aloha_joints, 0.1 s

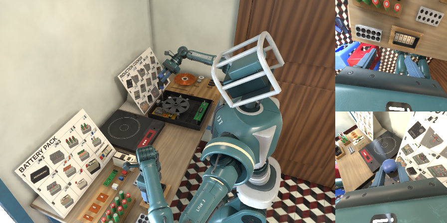R joints 75 63 -67 65 -51 69 -66, 589 -371 1025, 42 71 -57, 86 -52 -1, 32. L joints 64 81 -55 134 -86 99 52, 312 312 970, 0 -1 -100, 1 -100 1, 80. Torso joints 372. Base. Camera -23 805 1856, 34 -69 -64, -91 -41 -4
[1.110, 1.417, -0.959, 2.332, -1.509, 1.726, 0.906, 0.73, 1.309, 1.101, -1.162, 1.128, -0.887, 1.210, -1.148, 0.29, 0.372, 0.000, 0.000, 0.000]

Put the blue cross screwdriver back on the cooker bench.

[1.110, 1.415, -0.960, 2.330, -1.510, 1.727, 0.907, 0.73, 1.293, 1.122, -1.164, 1.169, -0.893, 1.161, -1.119, 0.00, 0.372, 0.000, 0.000, 0.000]
